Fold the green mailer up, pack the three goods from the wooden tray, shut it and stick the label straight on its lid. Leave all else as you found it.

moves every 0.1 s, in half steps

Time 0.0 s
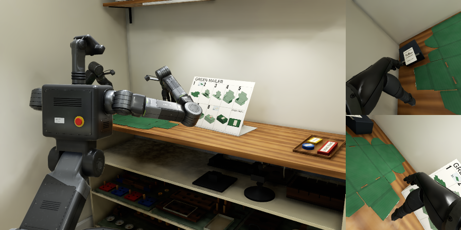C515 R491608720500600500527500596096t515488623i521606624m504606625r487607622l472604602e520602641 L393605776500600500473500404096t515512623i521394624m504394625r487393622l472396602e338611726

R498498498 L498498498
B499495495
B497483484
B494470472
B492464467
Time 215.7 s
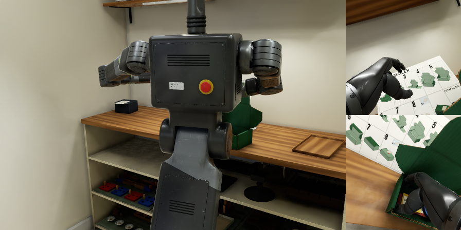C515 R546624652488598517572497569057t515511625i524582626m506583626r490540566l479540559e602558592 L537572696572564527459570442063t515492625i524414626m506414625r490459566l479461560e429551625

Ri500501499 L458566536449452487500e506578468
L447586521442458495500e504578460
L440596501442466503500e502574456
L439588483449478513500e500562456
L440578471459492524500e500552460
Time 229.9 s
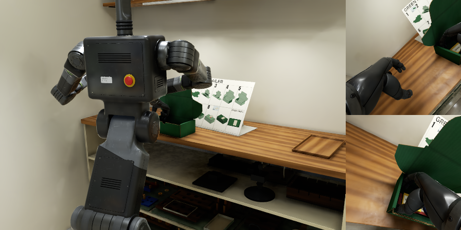C515 R478624700488598517572497569057t516510625i524582625m506583626r490540566l479540559e535558639 L431598732513599501421510439063t515492625i524414626m506414625r490459566l479461560e363575658

Rt500501500 L502498498 B502508500
Ri499500501 B502509500
B502509500
B502510500
B503510500
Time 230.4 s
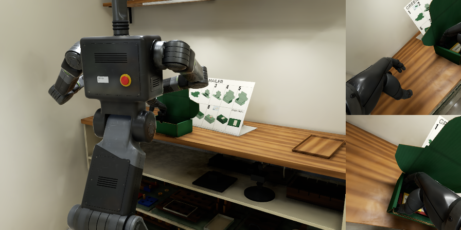C515 R474624703488598517572497569057t515511625i523583626m506583626r490540566l479540559e531558642 L427598735513599501421510439063t515492625i524414626m506414625r490459566l479461560e359575661

B503509500
Rt500499500i501500500 B502509500
B502509500
B502508500
B501506500
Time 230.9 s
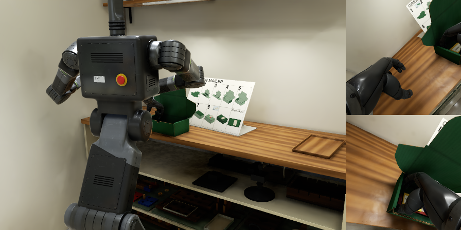C515 R471624706488598517572497569057t515511625i524583626m506583626r490540566l479540559e527558645 L423598737513599500421510439063t515492625i524414626m506414625r490459566l479461560e355575664

B501505500
Ri500500499 B501504500
hold
hold
B500501500
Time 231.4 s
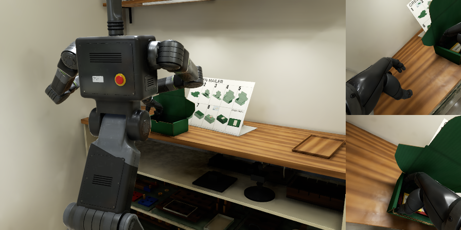C515 R469624707488598517572497569057t515511625i524582625m506583626r490540566l479540559e525558646 L422598738513599500421510439063t515492625i524414626m506414625r490459566l479461560e353575665

B501503500
B501504500
B502506500
Ri500500501 B502507500
B502508500
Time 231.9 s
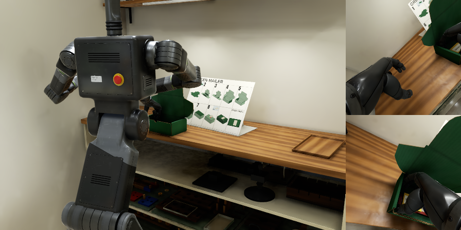C515 R467624709488598517572497569057t515511625i524583625m506583626r490540566l479540559e523558648 L419598740513599500421510439063t515492625i524414626m506414625r490459566l479461560e351575666

B502509500
B502510500
B502510500
B503510500
Rt501500500 B503509500
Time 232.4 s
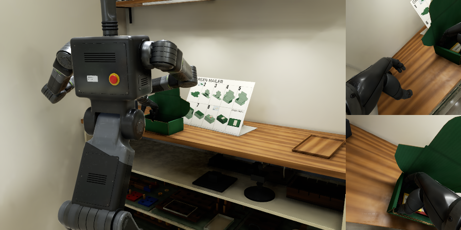C515 R463624711488598517572497569057t515511625i524583626m506583626r490540566l479540559e519558651 L415598743513599501421510439063t515492625i524414626m506414625r490459566l479461560e347575669

B502509500
B502508500
B502507500
Ri500500499 B501506500
B501505500
